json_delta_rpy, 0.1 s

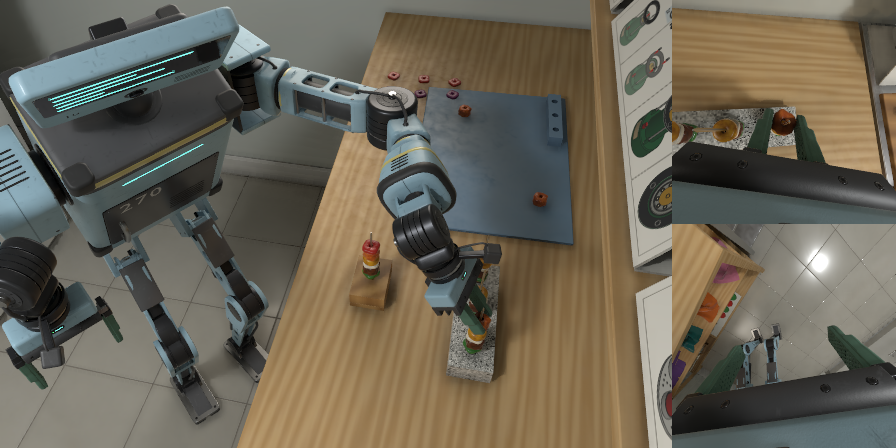R 432 -291 243, 0 0 -100, 0 -100 0, 110. L 738 267 143, 52 23 -82, 41 -91 0, 29. Base. Camera 1048 -246 1055, -53 38 -76, 62 78 -4

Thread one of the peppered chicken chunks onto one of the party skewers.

{"left": {"position": {"x": -0.2, "y": 0.3, "z": -3.4}, "grip": 0.20}}
